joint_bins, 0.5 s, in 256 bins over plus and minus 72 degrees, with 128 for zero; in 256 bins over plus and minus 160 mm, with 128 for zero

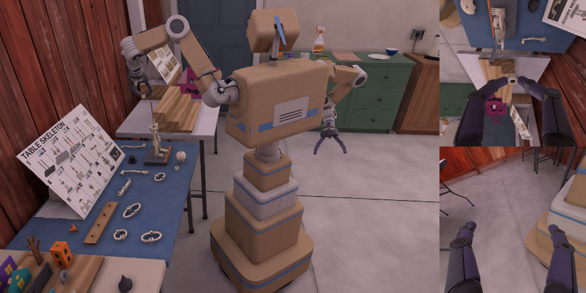R joints -37 81 -29 118 -63 14 71, -113 -325 54, -65 56 -51, 74 62 -26, 126, tips 0 -74 146, 0 74 147. L joints 146 8 117 95 69 31 57, 418 469 355, 38 -20 -91, 47 88 0, 15, tips 0 16 145, 0 -16 146. Torso joints 437. Base. Camera -928 819 881, 74 -43 -53, -51 -86 -1

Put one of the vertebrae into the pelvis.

128 128 128 128 128 128 128 255 128 128 128 128 128 128 133 121 120 145 132 129 113 0 128 129 129 128 126 129 128 128 128 128
